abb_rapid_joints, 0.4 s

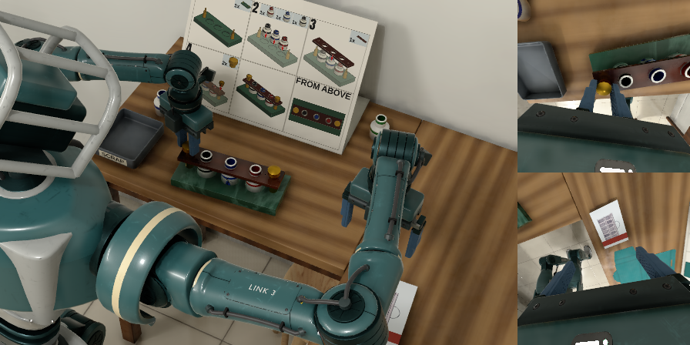R joints -1 105 9 107 106 -93 19, 361 -448 242, 0 0 -100, 0 -100 0, 110. L joints 75 17 -80 87 75 -95 56, 471 28 87, 0 0 -100, -21 -98 0, 26. Torso joints 355. Base. Camera -505 -719 1412, 56 33 -76, 53 -85 2
T_ROB_R: MoveAbsJ [-1.5,104.6,9.1,107.3,106.2,-92.7,19.1], vmax, fine, tool0;
T_ROB_R: g_MoveTo 110.0;
T_ROB_L: MoveAbsJ [74.8,16.6,-79.5,87.1,75.1,-95.1,56.3], vmax, fine, tool0;
T_ROB_L: g_MoveTo 25.6;
Set_torso [354.9];
Set_base [0.0,0.0,0.0];

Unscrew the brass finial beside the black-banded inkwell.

T_ROB_L: MoveAbsJ [72.1,16.1,-75.9,87.1,72.2,-97.7,92.1], vmax, fine, tool0;
T_ROB_L: g_MoveTo 21.3;
Set_base [-0.2,0.1,0.0];
